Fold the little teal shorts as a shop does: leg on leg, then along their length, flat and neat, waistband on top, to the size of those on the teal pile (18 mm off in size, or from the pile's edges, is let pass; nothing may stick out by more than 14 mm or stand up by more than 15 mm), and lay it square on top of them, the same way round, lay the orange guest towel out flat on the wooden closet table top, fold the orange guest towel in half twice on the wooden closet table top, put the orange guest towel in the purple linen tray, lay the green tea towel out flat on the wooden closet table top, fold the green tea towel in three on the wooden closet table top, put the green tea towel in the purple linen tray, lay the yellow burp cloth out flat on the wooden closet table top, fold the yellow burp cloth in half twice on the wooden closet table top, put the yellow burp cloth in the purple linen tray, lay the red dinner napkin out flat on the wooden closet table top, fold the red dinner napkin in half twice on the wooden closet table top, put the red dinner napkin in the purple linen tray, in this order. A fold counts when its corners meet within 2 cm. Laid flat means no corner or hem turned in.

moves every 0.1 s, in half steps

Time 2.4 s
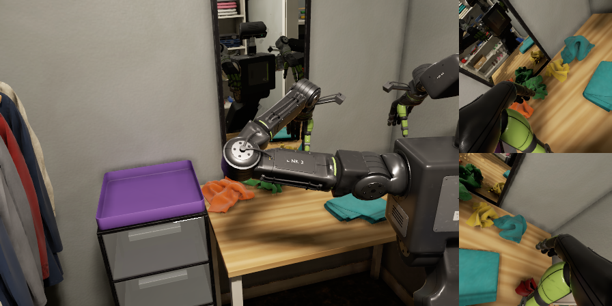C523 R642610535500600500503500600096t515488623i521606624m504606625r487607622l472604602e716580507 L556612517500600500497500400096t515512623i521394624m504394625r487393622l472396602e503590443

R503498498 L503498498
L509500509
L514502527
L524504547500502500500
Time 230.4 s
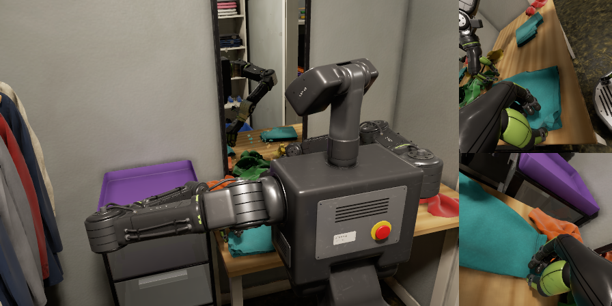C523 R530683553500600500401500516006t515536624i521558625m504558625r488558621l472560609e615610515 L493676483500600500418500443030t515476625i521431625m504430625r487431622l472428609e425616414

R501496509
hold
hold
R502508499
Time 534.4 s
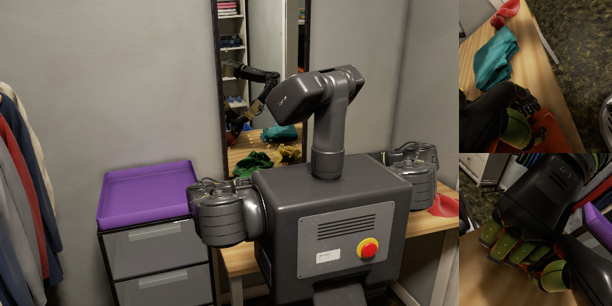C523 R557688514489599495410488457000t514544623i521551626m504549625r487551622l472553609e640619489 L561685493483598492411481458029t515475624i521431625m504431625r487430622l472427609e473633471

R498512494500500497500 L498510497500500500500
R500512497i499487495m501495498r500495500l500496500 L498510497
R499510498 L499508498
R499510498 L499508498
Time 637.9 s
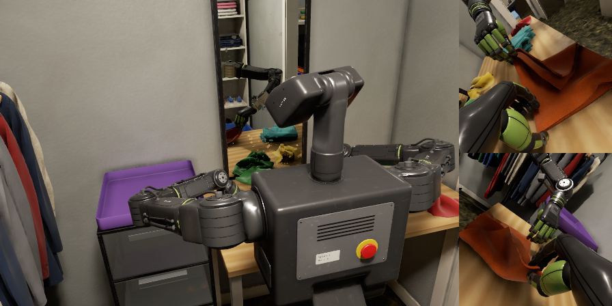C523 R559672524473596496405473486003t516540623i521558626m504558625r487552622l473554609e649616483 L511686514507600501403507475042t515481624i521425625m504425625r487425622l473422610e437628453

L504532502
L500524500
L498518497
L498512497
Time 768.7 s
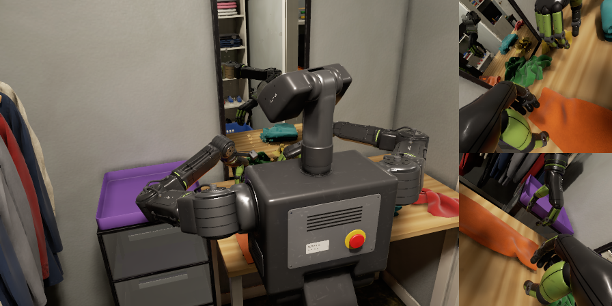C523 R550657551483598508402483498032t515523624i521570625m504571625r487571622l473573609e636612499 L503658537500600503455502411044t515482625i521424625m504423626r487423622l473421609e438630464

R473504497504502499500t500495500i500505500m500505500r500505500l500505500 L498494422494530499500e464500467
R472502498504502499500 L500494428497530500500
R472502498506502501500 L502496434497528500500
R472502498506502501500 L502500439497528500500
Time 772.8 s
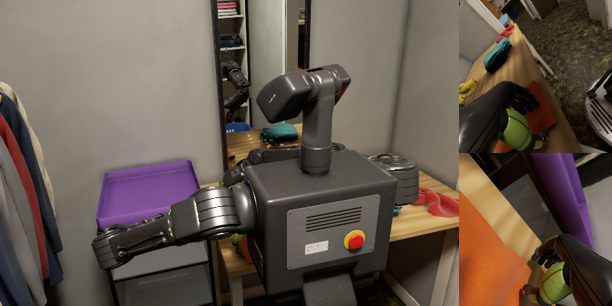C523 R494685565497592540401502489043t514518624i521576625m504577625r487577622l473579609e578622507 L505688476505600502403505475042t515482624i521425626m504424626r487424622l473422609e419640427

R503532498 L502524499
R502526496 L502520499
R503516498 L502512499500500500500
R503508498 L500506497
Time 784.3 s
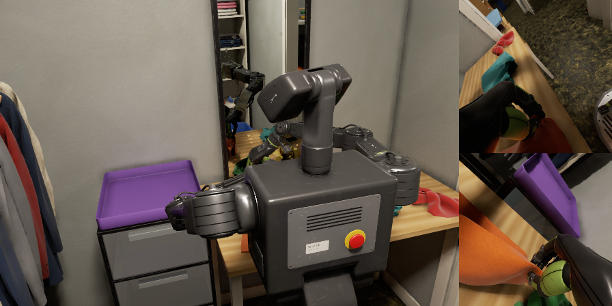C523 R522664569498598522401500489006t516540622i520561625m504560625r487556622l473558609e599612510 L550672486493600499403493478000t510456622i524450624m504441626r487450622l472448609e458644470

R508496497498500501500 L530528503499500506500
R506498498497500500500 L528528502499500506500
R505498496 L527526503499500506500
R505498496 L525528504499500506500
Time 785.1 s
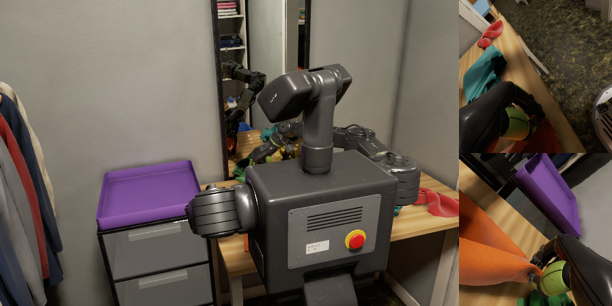C523 R524664568498598521401500489006t516540622i520561625m504560625r487556622l473558609e600612510 L561685489486599497403485479000t510456622i524450624m504441626r487450622l472448609e471647472

R502498496 L516520501501500504500
R501496494 L510512500500500503500
R499496496t501509497 L504504499500500503500
Rt500507498i500493498m500497499
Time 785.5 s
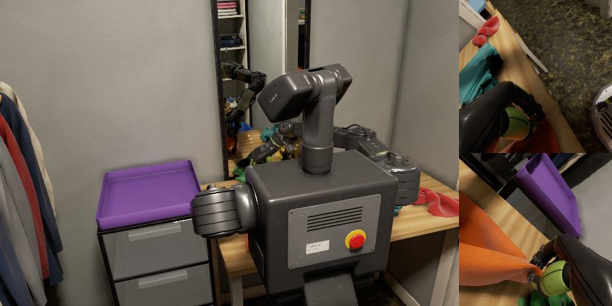C523 R525664568498598521401500489006t516539623i520561625m504560625r487556622l473558609e601612510 L563688489483598496404483479000t510456622i524450624m504441626r487450622l472448609e475648473

Rt500506498
Rt500501500i500497499m500501500r500503500l499503500
Rt499491501i500505500m500506500r500509500l499510500
Rt499485501i501510500m500510500r500514500l501510500 L500498497
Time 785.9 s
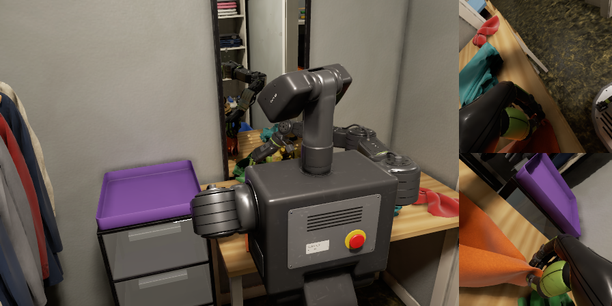C523 R525664568498598521401500489014t515534624i521563625m504564625r487562622l472564610e601612510 L563688489483598497404483479000t510456622i524450624m504441625r487450622l472448609e475648473

Rt499485501i501510500m500509500r500512500l500511500
Rl500508500
Rt500496500i500502500
hold
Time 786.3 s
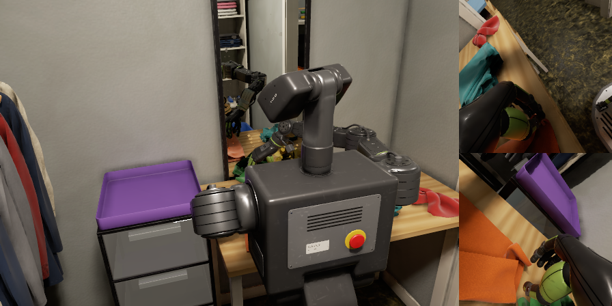C523 R525664568498598521401500489034t515522624i521571625m504571625r487572622l472574610e601612510 L564688489483598496404483479000t510456622i524450624m504441625r487450622l472448609e475648473

Rt500495500i500505500m500505500r500505500l500505500
Rt500489500i500511500m500511500r500511500l501509500
hold
Rl500507499
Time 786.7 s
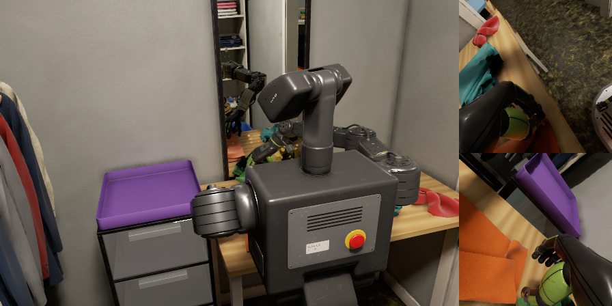C523 R525664568498598521401500489054t515513624i521581625m504581625r487582622l473582610e601612510 L564688489483598496404483479000t510456622i524450624m504441625r487450622l472448609e475648473

hold
hold
Rt500495500i500505500m500505500r500505500l500504500
Rt500489500i500512500m500511500r500512500l500510498
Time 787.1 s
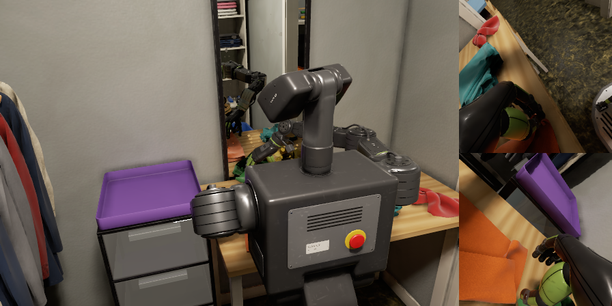C523 R525664568498598521401500489061t515509624i521585625m504585625r487585622l472588609e601612510 L564688489483598496404483479000t510456622i524450624m504441625r487450622l472448609e475648473

hold
hold
hold
Rm500501500
Rt500495500i500504500m500505500r500504500l500504498
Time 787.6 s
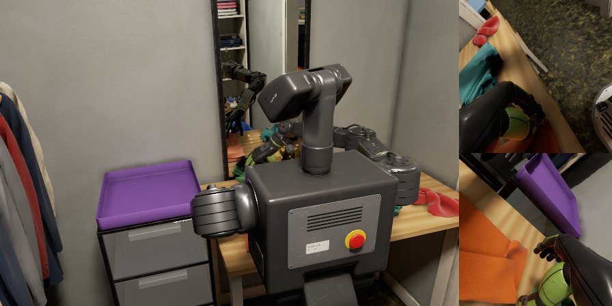C523 R525664568498598521401500489080t515499624i521595625m504594625r487595622l472596606e601612510 L564688489483598496404483479000t510456622i524450624m504441625r487450622l472448609e475648473

R499496496t500494500i500505500m500506500r500506500
R499492496l500504498
R500480497l500501500
R502468496
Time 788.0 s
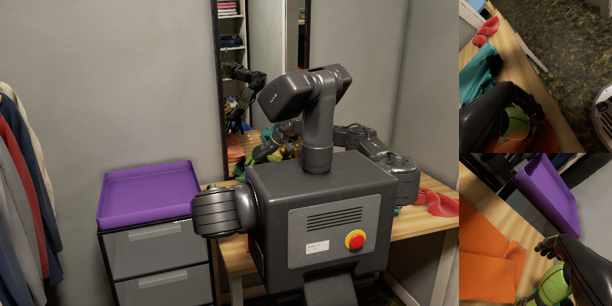C523 R525661568498598520401500489089t514495624i521599625m504599625r487600622l472600605e601611510 L564688489483598496404483479000t510456622i524450624m504441625r487450622l472448609e475648473

R502456496l500500501
R501452494
R501458494
R502466496
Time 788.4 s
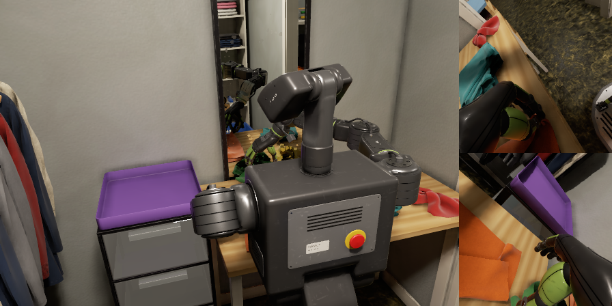C523 R526653568498598521401500489089t514494624i521599625m504599625r487600622l473598606e603607510 L564688489483598497404483479000t510456622i524450624m504441625r487450622l472448609e475648473

R502480496
hold
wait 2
R498498497
R495498496 L498498497
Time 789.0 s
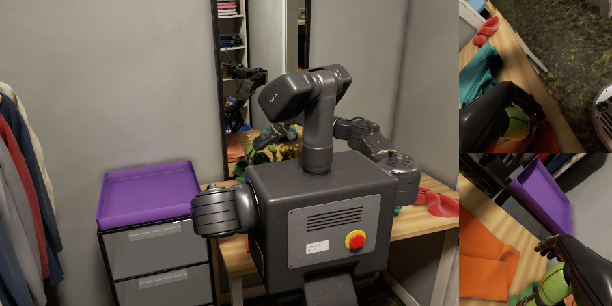C523 R526651567498598521401500489089t514494624i521599625m504599625r487600622l473598606e603606510 L564688489483598496404483479000t510456622i524450624m504441625r487450622l472448609e475648473

hold
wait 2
Lt508475487i496512494m500511496r500499500
Lt507487494i497505497m500507497r500496500l500497500
L499496498t505502500i498497500m500503499r500493500l499494500
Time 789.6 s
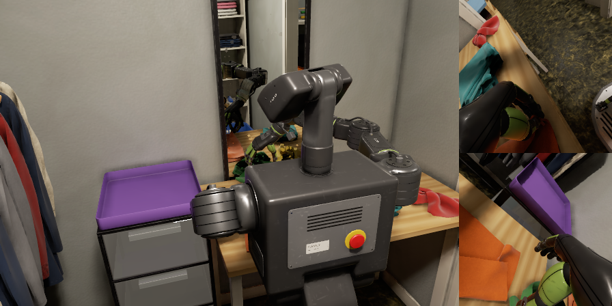C523 R525651567498598521401500489089t514494624i521599625m504599625r487600622l473598606e603606510 L563688489483598496404483479000t509456622i522449624m503441625r487448622l472446609e475648473

Lt506508502i499493501m501501500r500493499l500493500
Lt507509503i499493502
Lt507507502i498495501
L500498497t503509501i499492500m500494500r500493500l500493500
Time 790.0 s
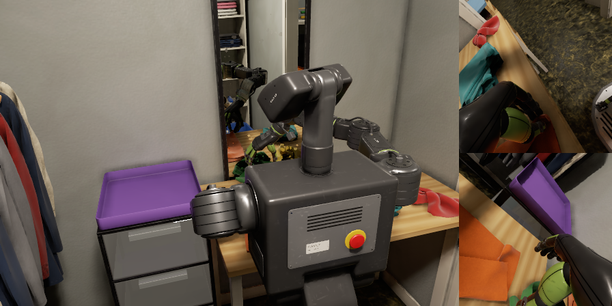C523 R525651567498598521401500489089t514494624i521599625m504599625r487600622l473598606e603606510 L563688489483598496404483479009t517465625i521441626m504442625r487442621l472440609e475648473

L503498498t500506500i500494500
L504498499t498509500i501491500m500490500r500490500l500490500
Lm500493500r500493500l500492500
L502494499t499507500i500493500m500492500r500492500l500492500
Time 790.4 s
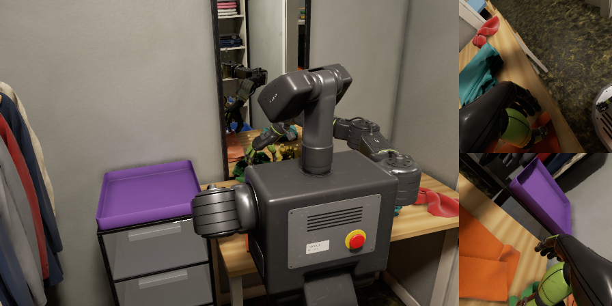C523 R525651567498598521401500489089t514494624i521599625m504599625r487600622l473598606e603606510 L564688489483598496404483479028t515475625i521432626m504432625r487431621l472429609e476648473

R499498496 L503492498i500495500
R501498492 L504482499e504486509
R506498488 L504468499
R511498487e516496498 L506456501
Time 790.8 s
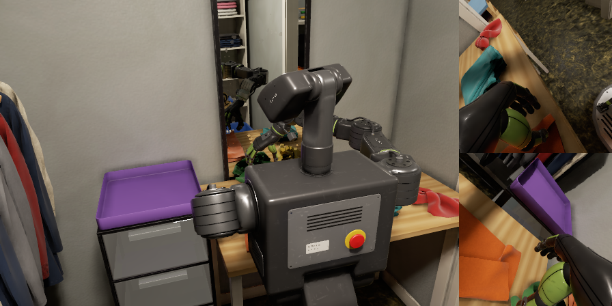C523 R526651566498598521401500489089t514494624i521599625m504599625r487600622l473598606e604606510 L565683490483598497404483479035t515478625i521428626m504428625r487427621l472426609e477645475

R512498486e519494499 L506450501
R511498485498502501500 L502452503500498500500t500502500i500499500m500499500r500499500l500498500
R514500485500506503500 L498460504500494497500
R517498485498512504500 L488468507502488493500t500504500i500497500m500496500r500497500l500496500
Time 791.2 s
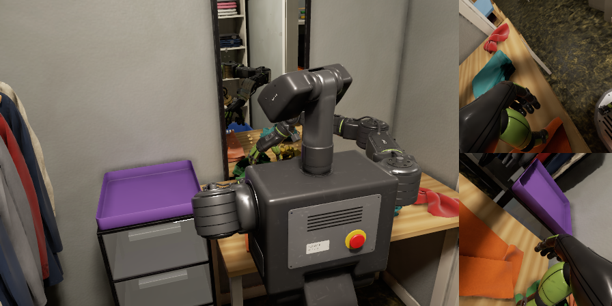C523 R530652564497598520400499492089t514494624i521599625m504599625r487600622l473598606e609605509 L566674491485599496404484476038t515480625i521427626m504427626r487426621l472424609e478641477

R521500485496518505500 L475472511506480491500
R523502483496522508500 L464474512506478491500t500505500i500495500m500495500r500495500l500496500
R527506483496522508500 L455474513506478491500
R529508482496522508500 L445476516506476491500t500505500i500495500m500496500r500495500l500496500
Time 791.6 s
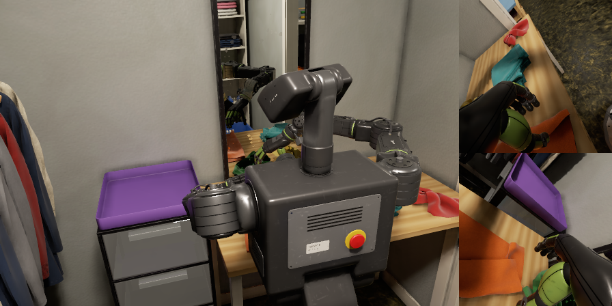C523 R535653561495598518401493508089t514494624i521599625m504599625r487600622l473598606e619606507 L558669494492600499409492460048t515484625i521422626m504422626r487421621l472420609e470642476

R529508482496522508500 L439478518506476491500
R529508482496522508500 L431480518504478492500t500505500i500496500m500496500r500495500l500495500
R529510479496522508500e541494482 L425482520504478492500l500497500
R526510478495522506500e539494482 L423484519506476491500t500505500i500496500m500495500r501495500l500495500
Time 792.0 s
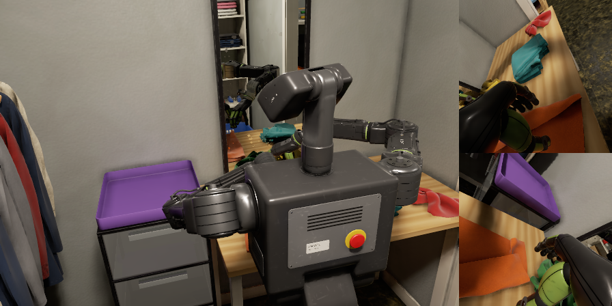C523 R541655557492598516404488525089t514494624i521599625m504599625r487600622l473598606e629606503 L543665499499600502417500444057t515489625i521417626m504417626r487416621l472414609e456642470

R523508481498520507500e534498482 L423484519506476491500l500497500
R519510479496520508500 L425488520506478491500t500505500i500495500m500495500r500496500l500496500
R516508478496522508500 L431488524506478491500
R512510479496522505500 L437494522504476492500t500504500i500496500m500496500r500496500
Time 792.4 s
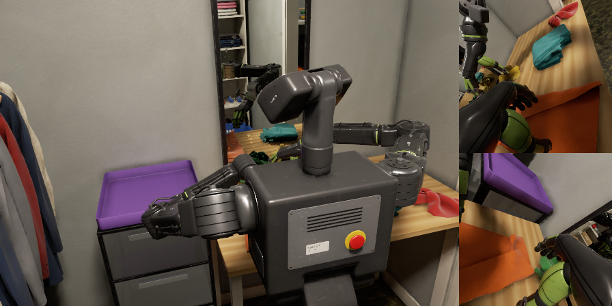C523 R545658553489598515410484540089t514494624i521599625m504599625r487600622l473598606e637605499 L528662504505600506428508431067t515494625i521412626m504412626r487412621l472409609e442643461

R506510478499522506500 L443498520505476494500l500498499
R502512476500522507500 L447500519508476494500t500503500i500497500m500497500r500497500l500497499
R499512476500524507500 L450500519509474496500
R497512472502524506500 L451500518509472496500t500503500i500497500m500497500r500497500l500496498
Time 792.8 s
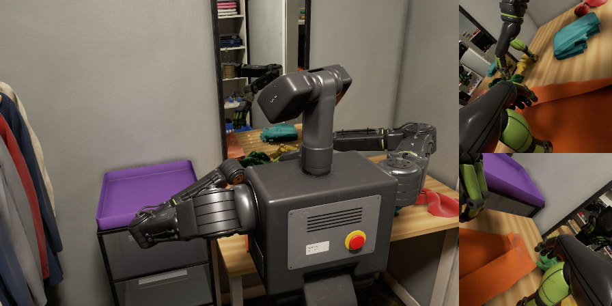C523 R546661548486598517419479555089t514494624i521599625m504599625r487600622l473598606e640606496 L517663509508599513443515419073t515497625i521409626m504409626r487409621l472407608e435644452

R497512472502524506500 L453500520508472497500
R497512472503522508500 L453504520508474497500t500503500i500497500m500497500r500497500l500497499
R499514471503522508500 L453504520510474497500
R498514470504524505500 L454506519510474497500t501503500i500497500m500497500r500497500l499495498
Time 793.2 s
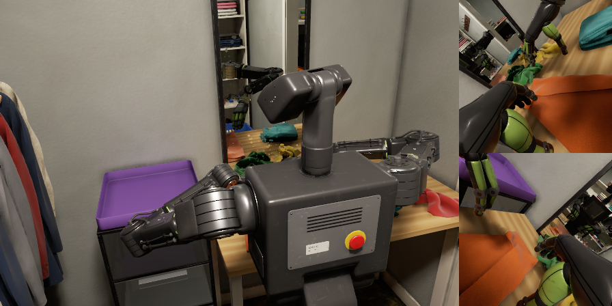C523 R546664542485596521431474567089t514494624i521599625m504599625r487600622l473598606e643612494 L507664514507598521461522411080t514501625i521406626m504406626r487405621l473405607e431646446

R496512468504524505500 L455508520509472499500r500498500
R495512466503524508500 L457512522508472497500t500502500i500497500m500497500r500497500l500498499
R496514468503524508500 L457514522509472496500l500498499e493508478
R496514468504522505500 L457516522510474497500t500502500i500498500m500497500r500497500l500497499
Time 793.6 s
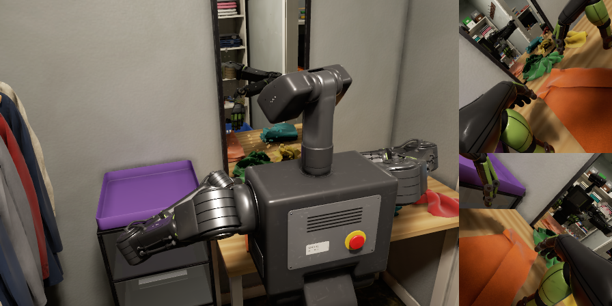C523 R545667536484595527445469578089t514494624i521599625m504599625r487600622l473598606e642619493 L497666519505596528481529406086t515503625i521403626m504403626r487402621l473404606e429648440

R495514466504522505500 L457516522510474497500
R496514468502520506500e485524503 L463516520508476497500t500502500i499498500
R497512475502516506500 L471514514506480498500
R498506484501510502500 L483508507504488499500
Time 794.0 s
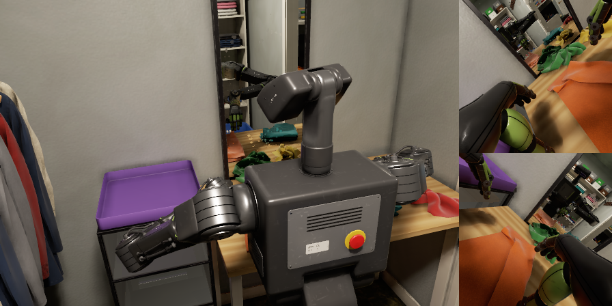C523 R544670530484594530458466584089t514494624i521599625m504599625r487600622l473598606e639626494 L489670523501594534497534406090t515506625i521400626m504401626r487401621l472401605e430651436

hold
L499498498
R502500499500500500500
hold
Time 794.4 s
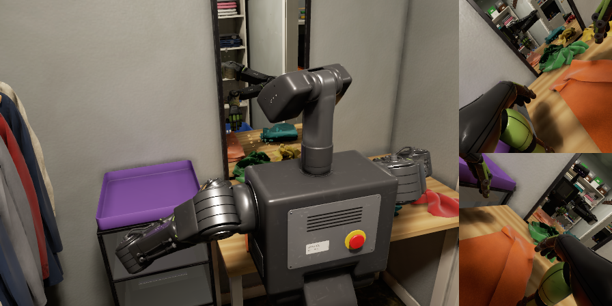C523 R544670530485594530458466584089t514494624i521599625m504599625r487600622l473598606e639626494 L489670523501594534497534406090t515506625i521400626m504401626r487401621l472401605e430651436

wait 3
R502496499 L503498500
R503496500
hold
hold
